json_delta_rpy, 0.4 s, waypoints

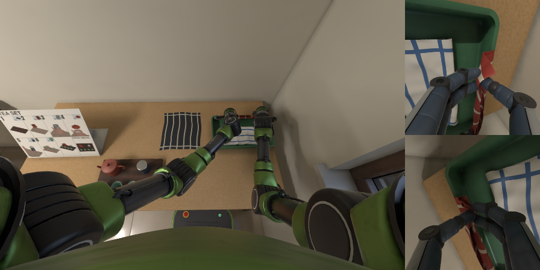R 668 -319 850, 41 -12 -90, -87 23 -43, 0, tips 0 -5 141, 12 8 144, -12 7 144. L 653 -140 849, 41 -4 -91, 91 1 41, 0, tips 0 17 142, 12 4 144, -12 5 143. Base. Camera 100 0 1655, 48 1 -88, 2 -100 0

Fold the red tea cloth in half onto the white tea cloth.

{"right": {"position": {"x": -48.7, "y": -1.0, "z": -20.4}, "rotation": {"roll": 0.1, "pitch": -1.4, "yaw": 0.0}, "thumb": {"thumb_x": 0.0, "thumb_y": 20.1, "thumb_z": -12.2}, "index": {"index_x": 0.0, "index_y": -17.7, "index_z": -8.4}, "middle": {"middle_x": 0.0, "middle_y": -16.8, "middle_z": -8.3}}, "left": {"position": {"x": -48.5, "y": -0.8, "z": -19.8}, "rotation": {"roll": 0.1, "pitch": -1.5, "yaw": 0.0}, "thumb": {"thumb_x": 0.0, "thumb_y": -23.3, "thumb_z": -11.5}, "index": {"index_x": 0.0, "index_y": 16.6, "index_z": -10.6}, "middle": {"middle_x": 0.0, "middle_y": 16.1, "middle_z": -10.4}}, "base": {"forward": -0.1, "left": 0.2, "turn_left": 0.0}}
